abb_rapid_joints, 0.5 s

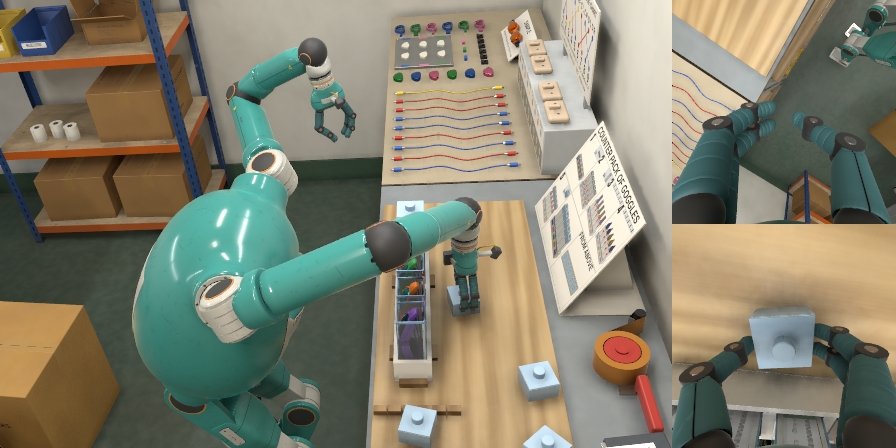R joints 137 27 -113 74 126 -66 140, 529 40 47, -1 0 -100, 19 -98 0, 61, tips 0 -40 145, 12 38 147, -12 38 147. L joints 126 140 -58 130 -53 111 -122, 228 422 269, 18 0 -98, -85 -50 -16, 16, tips 0 17 145, 12 -16 146, -12 -16 147. Torso joints 409. Base. Camera 464 -1205 1220, -13 79 -60, 99 9 -11
T_ROB_R: MoveAbsJ [136.5,27.0,-113.3,74.3,126.5,-66.2,140.1], vmax, fine, tool0;
T_ROB_R: g_MoveTo 61.0;
T_ROB_R: Set_thumb [0.0,-39.9,145.2];
T_ROB_R: Set_index [11.5,38.3,146.9];
T_ROB_R: Set_middle [-11.5,38.0,146.8];
T_ROB_L: MoveAbsJ [125.5,139.5,-57.8,130.2,-53.0,111.0,-122.0], vmax, fine, tool0;
T_ROB_L: g_MoveTo 16.3;
T_ROB_L: Set_thumb [0.0,17.1,145.0];
T_ROB_L: Set_index [11.5,-16.5,146.2];
T_ROB_L: Set_middle [-11.5,-16.3,146.5];
Set_torso [409.2];
Set_base [0.0,0.0,0.0];

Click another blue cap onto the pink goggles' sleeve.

T_ROB_R: MoveAbsJ [141.0,30.4,-107.8,71.5,129.7,-75.7,123.3], vmax, fine, tool0;
T_ROB_R: g_MoveTo 42.1;
T_ROB_R: Set_thumb [0.0,-5.1,135.4];
T_ROB_R: Set_index [11.5,12.5,140.9];
T_ROB_R: Set_middle [-11.5,11.6,140.7];
T_ROB_L: MoveAbsJ [125.5,139.5,-58.0,130.3,-53.1,110.8,-122.0], vmax, fine, tool0;
T_ROB_L: g_MoveTo 16.0;
T_ROB_L: Set_thumb [0.0,17.2,145.0];
T_ROB_L: Set_index [11.5,-15.8,146.2];
T_ROB_L: Set_middle [-11.5,-16.0,146.5];
Set_torso [410.1];
Set_base [0.0,0.2,0.0];
